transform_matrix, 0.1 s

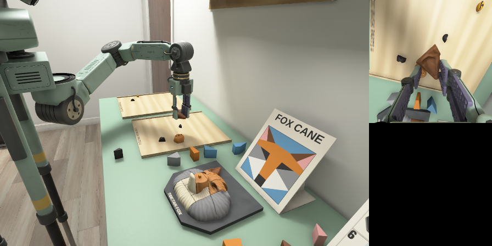R 640 -122 960, 0 0 -100, 100 2 0, 35. Base. Camera 216 -781 1311, 50 74 -45, 83 -55 2
matrix: -0.023 1.000 -0.002 0.640 1.000 0.023 0.005 -0.122 0.005 -0.002 -1.000 0.960; gripper: 0.035
base: 0.000 0.000 0.000

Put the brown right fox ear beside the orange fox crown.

matrix: -0.110 0.994 0.000 0.632 0.994 0.110 -0.004 -0.176 -0.004 -0.001 -1.000 0.962; gripper: 0.028
